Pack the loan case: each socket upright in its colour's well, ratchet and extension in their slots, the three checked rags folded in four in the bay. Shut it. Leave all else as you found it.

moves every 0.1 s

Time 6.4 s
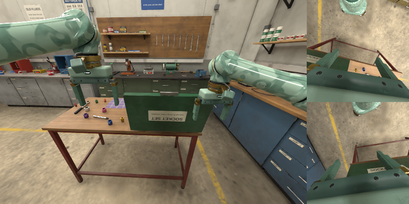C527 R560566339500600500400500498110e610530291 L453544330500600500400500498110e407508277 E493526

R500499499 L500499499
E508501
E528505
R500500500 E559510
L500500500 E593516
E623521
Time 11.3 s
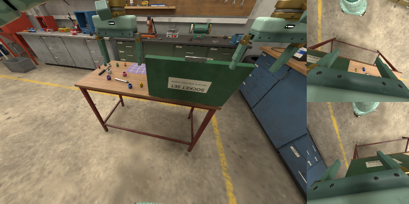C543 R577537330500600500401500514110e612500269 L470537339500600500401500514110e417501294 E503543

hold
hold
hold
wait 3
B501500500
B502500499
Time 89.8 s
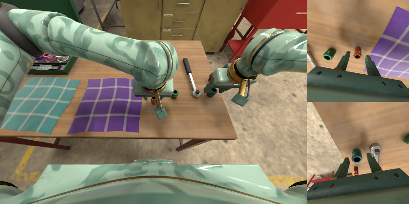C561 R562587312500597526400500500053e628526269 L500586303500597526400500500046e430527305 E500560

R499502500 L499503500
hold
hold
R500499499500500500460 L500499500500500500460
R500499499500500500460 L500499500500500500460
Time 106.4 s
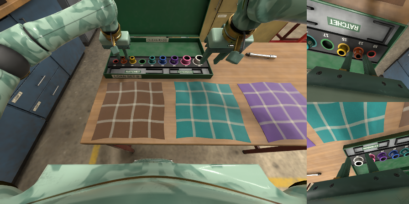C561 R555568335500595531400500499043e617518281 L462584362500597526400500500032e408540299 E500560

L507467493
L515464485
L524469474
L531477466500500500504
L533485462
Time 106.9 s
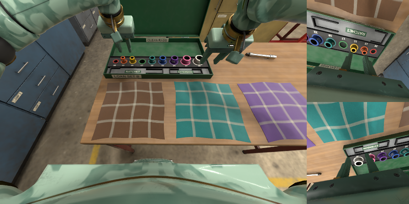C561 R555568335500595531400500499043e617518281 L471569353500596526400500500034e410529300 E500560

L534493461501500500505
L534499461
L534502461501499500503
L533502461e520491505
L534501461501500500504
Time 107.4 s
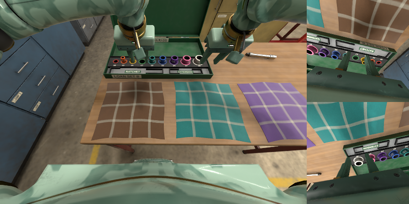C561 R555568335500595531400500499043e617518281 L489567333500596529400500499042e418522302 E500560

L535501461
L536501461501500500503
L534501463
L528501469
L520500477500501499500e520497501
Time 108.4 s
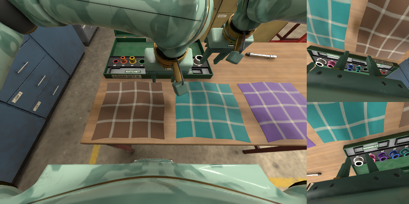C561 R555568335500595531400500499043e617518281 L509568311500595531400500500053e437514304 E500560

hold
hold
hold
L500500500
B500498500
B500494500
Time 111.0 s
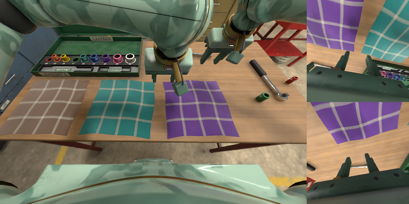C561 R555568334500595531400500499043e614518281 L509568311500595530400500500050e434514304 E500560

B498434500
B498434500
B498435500
B497436500
B497437501
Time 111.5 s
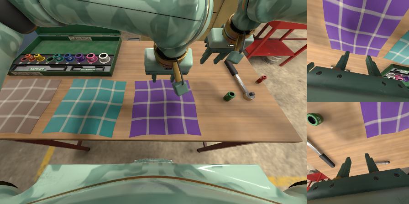C561 R555568334500595531400500499043e614518281 L509568311500595531400500500050e434514304 E500560

B498439501
B498440500
B498442500
B498445500
B498447500
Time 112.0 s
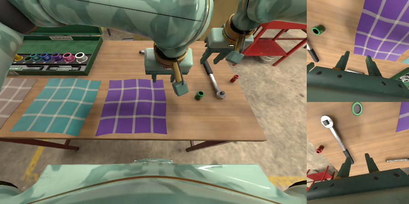C561 R555568335499595531400500499043e614518281 L509568311500595531400500500050e434514304 E500560

B498450500
B498453500
B499456500
B499460501
B499464500
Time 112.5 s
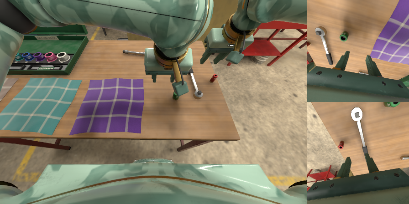C561 R555568334499595531400499499043e615518281 L509568311499595531400500499050e435514304 E500560

B499467500
B499471500
B499476500
B499480500
B499485500
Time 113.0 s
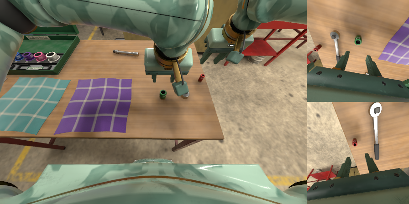C561 R555568335499595531400500499043e616518281 L509568311500595531400500499050e437514304 E500560

B499489500
B500494500
hold
hold
hold
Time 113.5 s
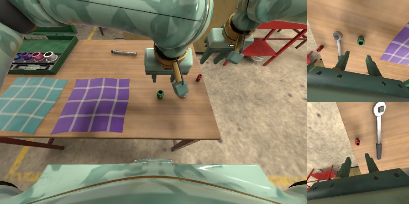C561 R555568334500595531400500499043e617518281 L509568311500595531400500500050e438514304 E500560

hold
hold
hold
R499504498 L499505499
R498511497 L498511498
R497521496 L496521496
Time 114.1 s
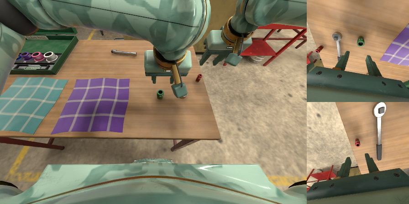C561 R554570334500595531400500499043e617519281 L509571311500595531400500499050e437515304 E500560

R496527496500501500500 L494529496500501500500
R496528497 L496529497
R497525499 L498525498e499521503
R500520500 L500519499e502517502
R501516500 L500516500e500515502
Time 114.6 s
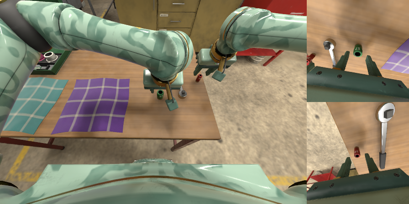C561 R553584333500595531400500500043e617526283 L507584310500595530400500500050e436525306 E500560

R500511500 L501511500
R499506500 L500507500
R499502499
hold
R500500499
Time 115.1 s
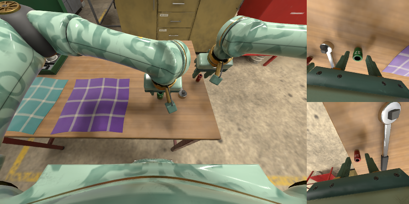C561 R553587333500595531400500500043e617527283 L507587310500595531400500500050e436528306 E500560

R500500500500500500460 L500500500500500500460
R500500500500500500460 L500500500500500500460
R500499499500500500474 L500499499500500500460
L500499499
hold
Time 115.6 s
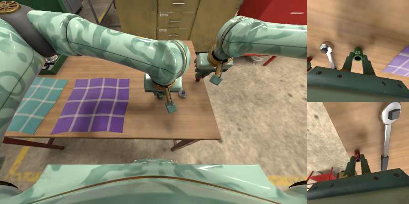C561 R553587333500595531400500500017e617528283 L507587310500595530400500500027e436528306 E500560

hold
R499493500 L500492499
R499485500 L500483499
R499472499 L499469498
R498462500 L496459499
R489461504 L485460507e482476494
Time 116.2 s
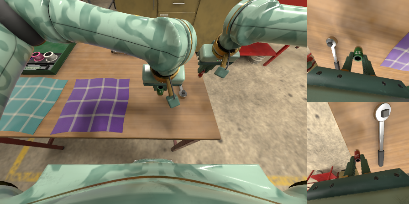C561 R553577333500595531400499500017e617522283 L507576310500595531400500500027e435519305 E500560

R478466509 L472469516e468488494
R466480514 L462485523e460501494
R460493517 L458495525e458509493
R457500518 L457501525
R457501518 L457503525
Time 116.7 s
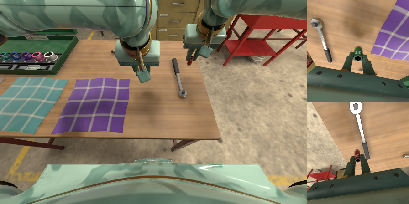C561 R536568341500595530400500501017e601515293 L488569321500595530400500501027e416520301 E500560

R455500517 L457502526501500500500
R455499516 L457502527
R455500515 L456502527
R457502515 L456503526e471518485
R458502516 L455502526
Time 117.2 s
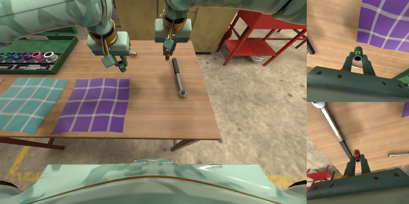C561 R513569349500595530400500501017e579515303 L466570335501595531400500501027e398528293 E500560

R458502518 L454500527
R457501518 L454498527
R457501518 L455499526
R458501517 L458500525
R461501515 L462500523
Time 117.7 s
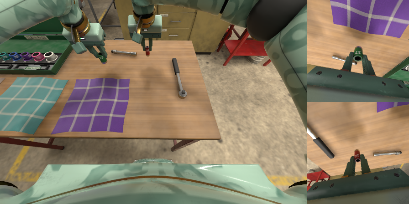C561 R491570358500595530400500501017e553518305 L442571348501595531400500501027e388533286 E500560

R470500511 L472499517
R481500507 L482498510
R492500503 L493498504
R498500501
R500499500500500500500
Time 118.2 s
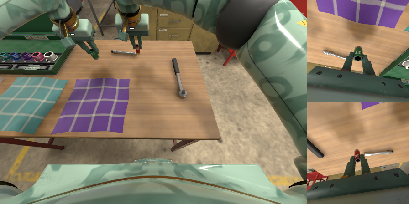C561 R482570362500595531400500500017e541521303 L433571354500595531400500501027e386534284 E500560

hold
R500499499
hold
hold
L501499499
hold
L501499499
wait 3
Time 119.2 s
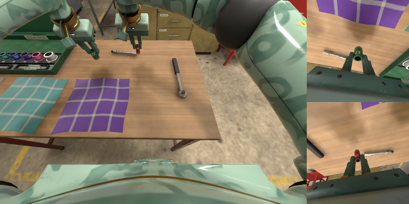C561 R482570362500595531400500500017e541521303 L434571354500595531400500501027e386534284 E500560

B500502500
B500506500
B500510500
B501515500
B501519500
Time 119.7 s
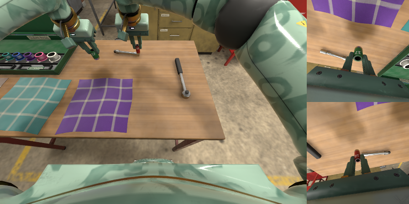C561 R482570362500595531400500500017e542521303 L434571354500595531400500501027e387534284 E500560

B501523499
B501528499
B501532500
B501536500
B501539500
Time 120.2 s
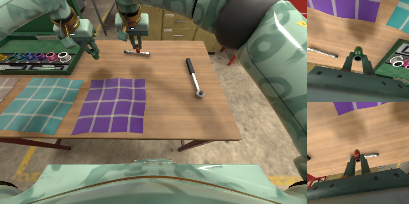C561 R482570362500595531400500500017e543521303 L434571354500595531400500501027e388534284 E500560

B501543499
B501547499
B501550500
B502552500
B502555499
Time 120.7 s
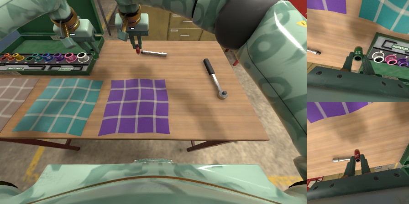C561 R482570362500595531400500500017e544521303 L434571354500595531400500501027e389534284 E500560

B502558499
B502561499
B502562500
B502564500
B502565499
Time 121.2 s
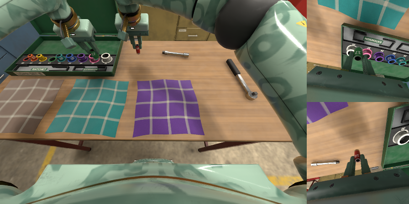C561 R482570362500595531400500500017e544521303 L434571354500595531400500501027e389534284 E500560

B502567499
B502568499
B502569499
B502569500
B502568500
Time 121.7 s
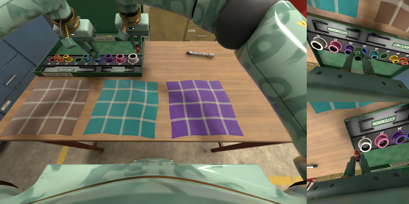C561 R482570362500595531400500500017e545521303 L434571354500595531400500501027e389534284 E500560

B502569499
B502568499
B502567499
B502566499
B502565499
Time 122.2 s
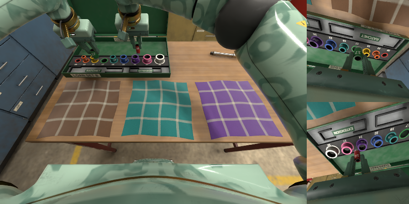C561 R482570362500595531400500500017e544521303 L434571354500595531400500501027e389534284 E500560

B502563500
B502561500
B502558500
B502556499
B502554499
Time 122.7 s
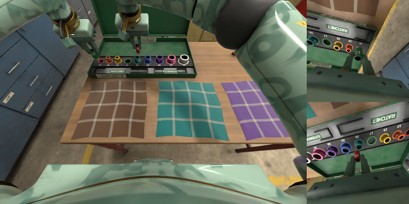C561 R482570362500595531400500500017e544521303 L434571354500595531400500501027e389534284 E500560

B501551500
B501547500
B501544499
B502541499
B502537500
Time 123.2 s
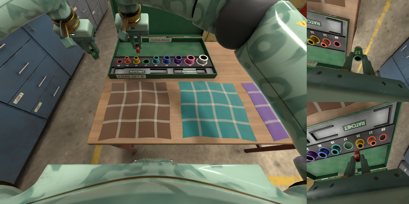C561 R482570362500595531400500500017e543521303 L434571354500595531400500501027e388534284 E500560

B501532500
B500529500
B501524500
B501520500
B501516500
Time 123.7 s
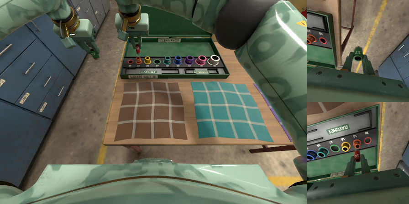C561 R482570362500595531400500501017e542521303 L434571354500595531400500501027e387534284 E500560

B500512499
B500507500
hold
hold
hold
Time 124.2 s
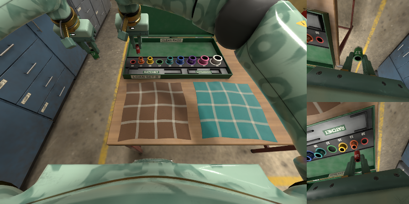C561 R482570362500595531400500500017e541521303 L434571354500595531400500501027e386534284 E500560

hold
R499499499
R496502499
R491505499
R484510498500499500500
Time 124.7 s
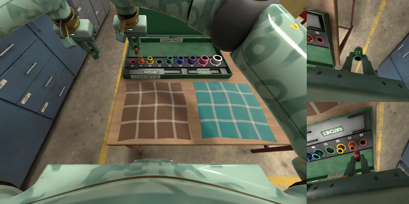C561 R479572362500595530400500500017e539522303 L434571354500595531400500501027e386534284 E500560

R480515498501498500500
R485517498
R492515498
R498510499
R500506499
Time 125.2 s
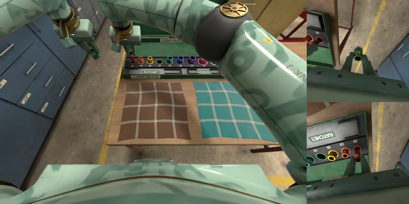C561 R474579361500595531400500499017e533527301 L434571354500595531400500501027e386534284 E500560

R500502499
hold
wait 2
R500500499
R500501500
R499504500
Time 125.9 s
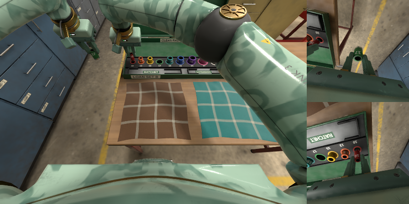C561 R474580361500595531400500499017e533527301 L434571354500595531400500501027e386534284 E500560

R499506499
R499508498
R500508498
R501508499
R501507499
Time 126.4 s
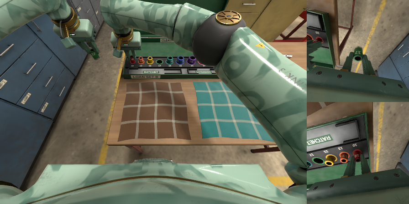C561 R474584361500595531400500499017e532530301 L434571354500595531400500501027e386534284 E500560

R501505500
R501503500
hold
hold
R500499499
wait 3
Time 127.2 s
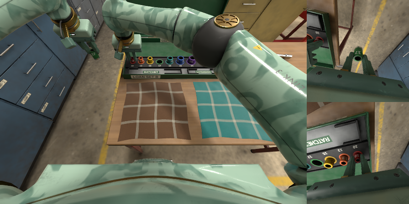C561 R474586361500595531400500499017e533531302 L434571354500595531400500501027e386534284 E500560

R500499499500500500515
R500499499500500500512
hold
hold
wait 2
R500495499
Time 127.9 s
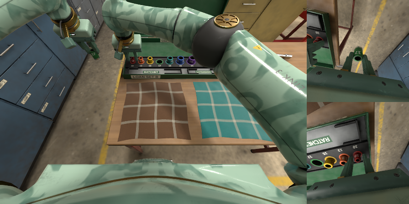C561 R474586361500595531400500499029e533531302 L434571354500595531400500501027e386534284 E500560

R500489500
R503477500
R508465500
R521462501
R536468501499499500500e539478508
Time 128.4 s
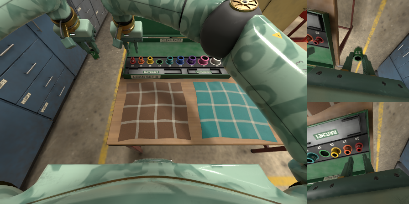C561 R477573361499595531400500499029e537524303 L434571354500595531400500501027e386534284 E500560

R549478500498496500500e552482510 L502499500
R554487498497491499500 L505499500
R555493495495487499500 L510498501
R554498494494485498500 L516496501
R554501494494483498500 L521496502
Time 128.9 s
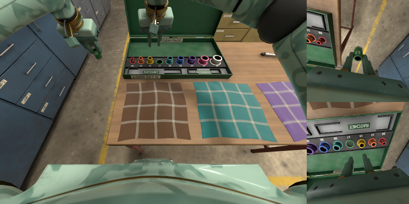C561 R504567360496596526402501482029e565519306 L437571354500595531400500501027e388534286 E500560

R555502493493483498500 L523496503
R555502493493483498500 L526496504
R553502493494482498500 L529495505
R550502493494482497505 L535495505
R546501494494482497500 L540495505
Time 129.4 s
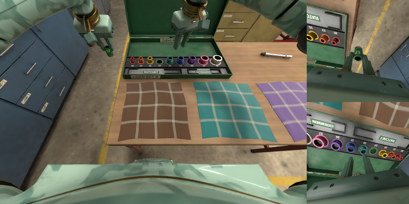C561 R531567357493599514412501452033e588523302 L452569357500595531400500501027e398531294 E500560

R541500496495482497500 L545496504
R537499497495482497500 L548497504
R534499498496482496503 L550498503
R532500498496482496500 L550499502
R531500498497482496500 L550499501500499500500
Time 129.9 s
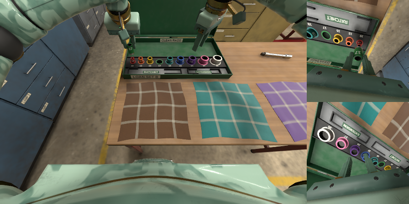C561 R550567356495600505432500426037e597525298 L477568359500595531400500500027e417528303 E500560

R529500498497483496500 L552497502
R525499498497486497504 L553496503
R517499499498490498500 L553496504501500499500
R510499499499494498500 L547501504
L535509503
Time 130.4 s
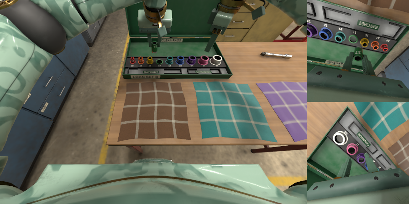C561 R561567356499600500451499413041e600526296 L503568361500595530400500499027e443526306 E500560

L521515502
R499499500500500500500 L509516501
L501513500
R500499499 L499509498
L499504497
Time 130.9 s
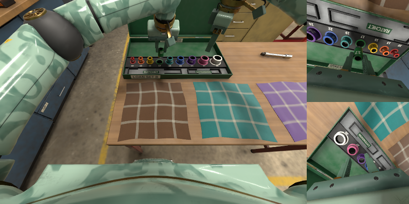C561 R561567356500600500451499413041e600526296 L509575362500595531400500499027e448530306 E500560

L499501498
hold
hold
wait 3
R499499499 L499498500
hold
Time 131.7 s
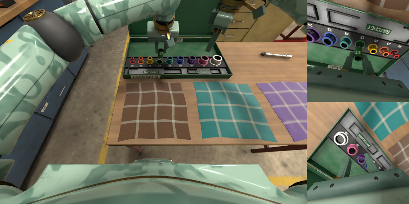C561 R561567356500600500451499413041e600526296 L508575362500595531400500499027e448530306 E500560

hold
hold
L499501498
L499503498
L498507498
L497509497
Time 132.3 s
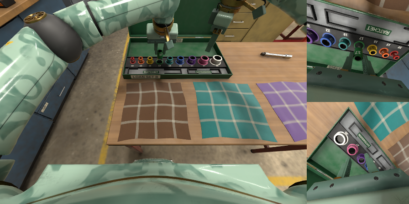C561 R561567356500600500451500413041e600526296 L508578361500595531400500499027e447531306 E500560

L498508497
L499505498
hold
hold
L499499499
